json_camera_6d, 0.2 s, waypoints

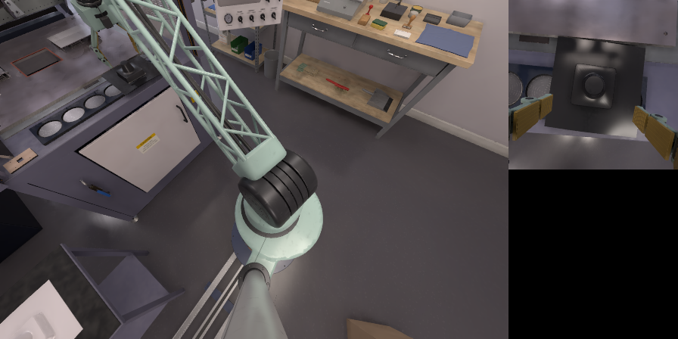R -697 -598 907, -13 36 93, 63 -69 35, 156. Base. Camera 1564, 0 -45 -89
{"arm": {"position": [-0.697, -0.598, 0.907], "rotation": [-0.762, -0.634, 0.135, 0.634, -0.687, 0.354], "gripper": 0.156}, "base": [0.000, 0.000, 0.000]}

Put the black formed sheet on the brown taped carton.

{"arm": {"position": [-0.698, -0.598, 0.909], "rotation": [-0.762, -0.634, 0.132, 0.634, -0.689, 0.350], "gripper": 0.156}, "base": [0.000, 0.000, 0.000]}
